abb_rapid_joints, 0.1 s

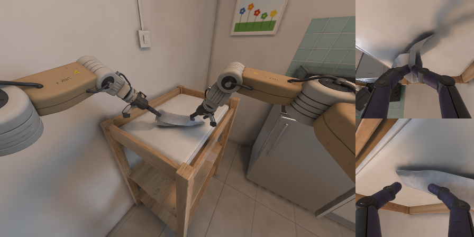R joints 106 24 -93 75 -71 -17 45, 619 -222 960, 60 1 -80, -6 100 -2, 46, tips 0 -32 146, 0 31 147. L joints 111 -4 -113 33 -43 41 5, 621 -4 1010, 31 -58 -75, 86 51 -5, 0, tips 0 1 143, 0 -11 149. Torso joints 416. Head -10 33. Camera 119 -16 1305, 82 -15 -55, -17 -98 0
T_ROB_R: MoveAbsJ [106.0,24.4,-93.3,75.4,-71.0,-16.8,45.1], vmax, fine, tool0;
T_ROB_R: g_MoveTo 46.1;
T_ROB_R: Set_thumb [0.0,-31.6,146.4];
T_ROB_R: Set_index [0.0,31.2,146.6];
T_ROB_L: MoveAbsJ [110.7,-4.0,-113.5,33.2,-42.9,41.0,5.0], vmax, fine, tool0;
T_ROB_L: g_MoveTo 0.0;
T_ROB_L: Set_thumb [0.0,0.6,142.6];
T_ROB_L: Set_index [0.0,-11.0,148.6];
Set_torso [416.4];
Set_head [-10.0,33.1];

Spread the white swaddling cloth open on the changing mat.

T_ROB_R: MoveAbsJ [106.1,22.9,-92.6,75.1,-73.0,-17.5,49.7], vmax, fine, tool0;
T_ROB_R: g_MoveTo 46.5;
T_ROB_R: Set_index [0.0,31.4,147.0];
T_ROB_L: g_MoveTo 0.1;
T_ROB_L: Set_thumb [0.0,-22.4,127.6];
T_ROB_L: Set_index [0.0,34.3,114.6];
